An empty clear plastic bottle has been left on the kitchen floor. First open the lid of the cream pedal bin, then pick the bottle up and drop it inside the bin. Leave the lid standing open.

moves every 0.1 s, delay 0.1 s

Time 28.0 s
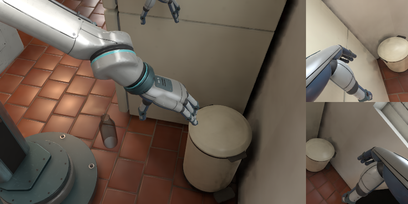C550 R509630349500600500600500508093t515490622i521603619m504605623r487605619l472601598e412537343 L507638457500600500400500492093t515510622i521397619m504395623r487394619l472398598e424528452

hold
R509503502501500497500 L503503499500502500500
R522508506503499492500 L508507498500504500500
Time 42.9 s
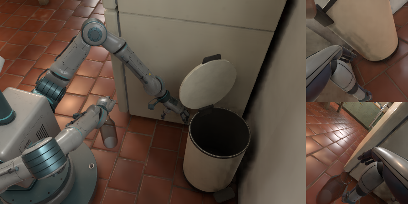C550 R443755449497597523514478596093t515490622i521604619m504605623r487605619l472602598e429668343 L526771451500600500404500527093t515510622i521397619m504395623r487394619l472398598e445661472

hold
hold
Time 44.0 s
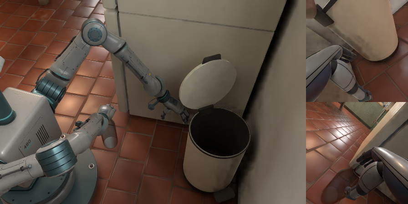C550 R443770451497597523513478597076t515503622i521594621m504595623r488594620l472596602e433678348 L526771451500600500404500527093t515510622i521397619m504395623r487394619l472398598e445661472

hold
R500500500
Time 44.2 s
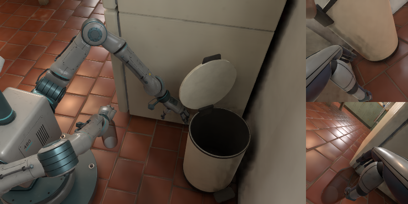C550 R443771451497597523514478597076t515503622i521592622m504595623r488593620l472594602e434678348 L526771451500600500404500527093t515510622i521397619m504395623r487394619l472398598e445661472

Rt500505500i500495501m500494500r500495500l500495502
Rt500511500i500488501m500488500r500489500l501490503
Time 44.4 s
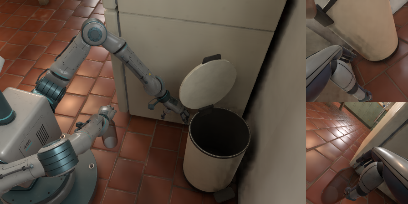C550 R443771451497597523514478597075t515503622i521592622m504593623r488593620l472593603e434678348 L526771451500600500404500527093t515510622i521397619m504395623r487394619l472398598e445661472

Ri500488501m500488500r500489500l501490503
Rt500508500i500489500m500488500r500489500l500491502
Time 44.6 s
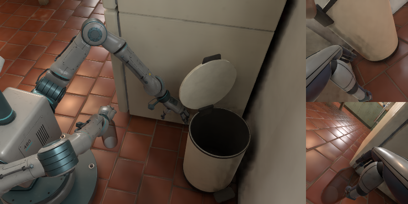C550 R443771451497597523514478597065t515507622i521587623m504587623r488588620l472588605e434678348 L526771451500600500404500527093t515510622i521397619m504395623r487394619l472398598e445661472

Rt500505500i500491500m500488500r500489500l500493502
Rt500505500i500492500m500488500r500488500l500493501
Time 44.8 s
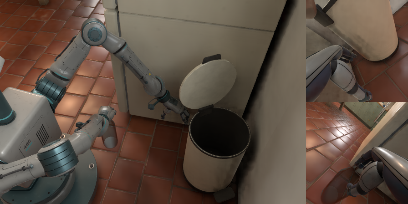C550 R443771451497597523514478597051t515513622i521580623m504579623r488581620l472582606e434678348 L526771451500600500404500527093t515510622i521397619m504395623r487394619l472398598e445661472

Rt500496500i500498500m500497500r500493500l500493501
Rt501516497i500491499m500498499
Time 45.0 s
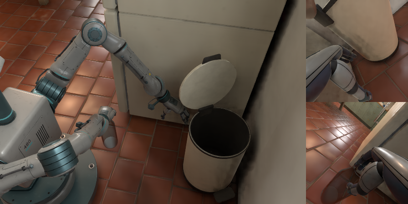C550 R443771451497597523514478597046t515513623i521575623m504573624r488573620l472577607e434678348 L526771451500600500404500527093t515510622i521397619m504395623r487394619l472398598e445661472

Rt503535489i499482496m500494497
Rt504546482i499476494m500489496
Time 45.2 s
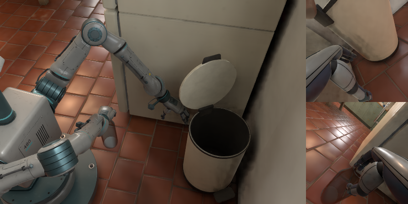C550 R443771451497597523514478597045t515513622i521574623m504573623r488570620l472573608e434678348 L526771451500600500404500527093t515510622i521397619m504395623r487394619l472398598e445661472

Ri499476494m501487496
R501498499t504545479i499469491m501480494r500494500l500493500
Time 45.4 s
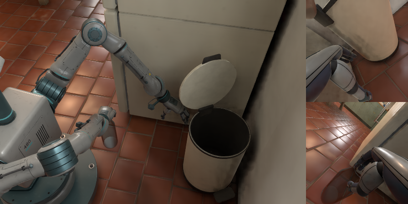C550 R443771451497597522514478597041t516518622i521573623m504574623r488570620l472572608e433678349 L526771451500600500404500527093t515510622i521397619m504395623r487394619l472398598e445661472

R508486495501500502500
R516473490502500504500t504544480
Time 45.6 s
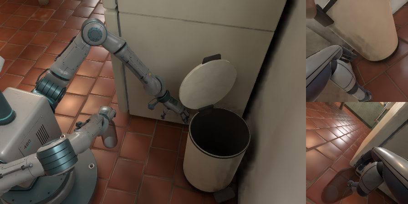C550 R443771450497598522514479597039t516519622i520573623m504573623r488569620l472571608e433677349 L526771451500600500404500527093t515510622i521397619m504395623r487394619l472398598e445661472

R526466483503501505500t503540481i501473492m501481493
R532464477502501505500
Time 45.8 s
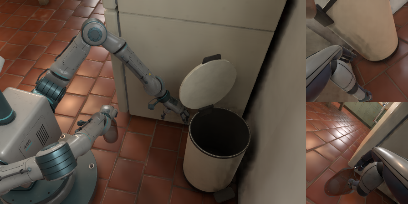C550 R446766448494597523514478597033t516523621i519569623m503572623r488565620l472566608e434677343 L526771451500600500404500527093t515510622i521397619m504395623r487394619l472398598e445661472

R532463473502501505500
R531461470502502505500
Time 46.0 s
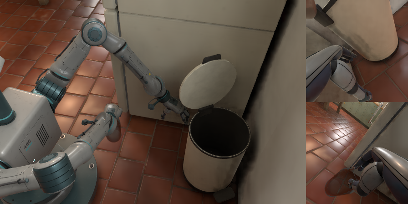C550 R452758444491597524516477596033t516523621i521569623m503572623r488565620l472566608e434678335 L526771451500600500404500527093t515510622i521397619m504395623r487394619l472398598e445661472

R530463469502502504500
R529464468501503504500
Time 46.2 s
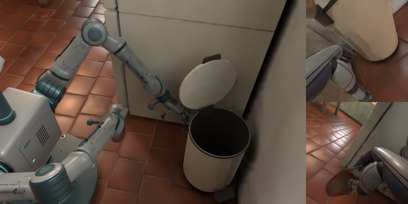C550 R459750437488596526518476595033t516522621i521568623m503572623r488565620l472566608e433679327 L526771451500600500404500527093t515510622i521397619m504395623r487394619l472398598e445661472

R528464466501503504500
R526463466502504503500
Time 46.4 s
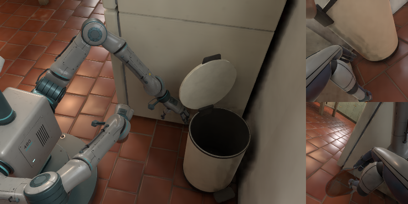C550 R465742430486595527521476595033t516523621i521568623m503572623r488565620l472566608e431678321 L526771451500600500404500527093t515510622i521397619m504395623r487394619l472398598e445661472

R525461467502504503500m501481493r500494498
R523461469502505502500
